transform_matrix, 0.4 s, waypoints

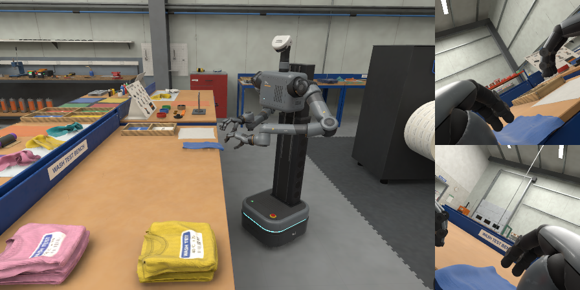R 417 -108 71, 69 11 -71, 72 -9 69, 52, tips 17 13 124, 27 81 125, 6 81 125, -16 81 121. L 480 33 42, 25 -66 -71, -44 58 -69, 52, tips 17 -13 123, 27 -81 125, 6 -81 125, -16 -81 121. Base. Camera 1421 1278 606, -52 -78 -35, -83 55 1
right matrix: -0.011 0.721 0.693 0.417 0.989 -0.093 0.112 -0.108 0.145 0.687 -0.712 0.071; gripper: 0.052; thumb: 0.017 0.013 0.124; index: 0.027 0.081 0.125; middle: 0.006 0.081 0.125; ring: -0.016 0.081 0.121
left matrix: -0.865 -0.435 0.248 0.480 -0.480 0.580 -0.658 0.033 0.142 -0.689 -0.711 0.042; gripper: 0.052; thumb: 0.017 -0.013 0.123; index: 0.027 -0.081 0.125; middle: 0.006 -0.081 0.125; ring: -0.016 -0.081 0.121
base: 0.000 0.000 0.000

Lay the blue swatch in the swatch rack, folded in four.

right matrix: 0.134 0.588 0.798 0.448 0.983 -0.184 -0.030 -0.067 0.129 0.788 -0.602 -0.001; middle: 0.006 0.080 0.125
left matrix: -0.810 -0.431 0.397 0.494 -0.573 0.439 -0.692 0.008 0.124 -0.788 -0.602 -0.002; middle: 0.006 -0.080 0.125; ring: -0.015 -0.081 0.121
base: 0.000 0.000 0.001
